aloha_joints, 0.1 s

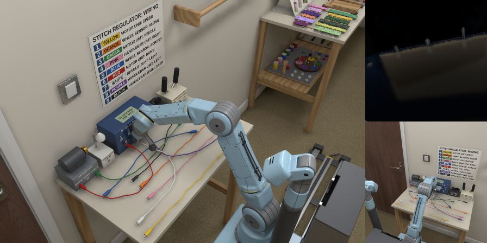R joints 8 26 18 92 -29 47 5, 650 39 887, 41 0 -91, 0 -100 0, 20. Torso joints 310. Base. Camera -134 749 1939, 44 -59 -67, -80 -59 -1
[0.144, 0.452, 0.316, 1.598, -0.504, 0.826, 0.082, 0.27, 0.310, 0.000, 0.000, 0.000]

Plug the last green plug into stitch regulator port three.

[0.146, 0.442, 0.319, 1.598, -0.502, 0.837, 0.075, 0.26, 0.310, 0.000, 0.000, 0.000]
